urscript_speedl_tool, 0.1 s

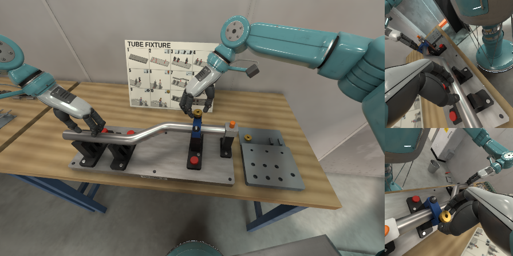R 19 311 351, 0 100 0, -92 0 -39, 34, tips 15 22 124, 21 71 126, 4 71 126. L -316 328 284, -17 99 1, -98 -17 2, 30, tips 15 -24 125, 24 -69 125, 6 -69 125. Base. Camera 1337, 0 74 67, 100 0 0

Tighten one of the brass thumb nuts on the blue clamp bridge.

speedl(in_tool([0.000, 0.000, 0.000, -0.02, -0.02, -2.08]), a=5) # right
rq_move(166) # right
set_thumb([0.000, 0.000, 0.000]) # right
set_index([0.000, 0.000, 0.000]) # right
set_middle([0.000, 0.000, 0.000]) # right
speedl(in_tool([0.000, 0.000, 0.000, 0.00, 0.00, 0.00]), a=5) # left
rq_move(169) # left
set_thumb([0.000, 0.000, 0.000]) # left
set_index([0.000, 0.000, 0.000]) # left
set_middle([0.000, 0.000, 0.000]) # left
set_base([0.000, 0.000, 0.00])
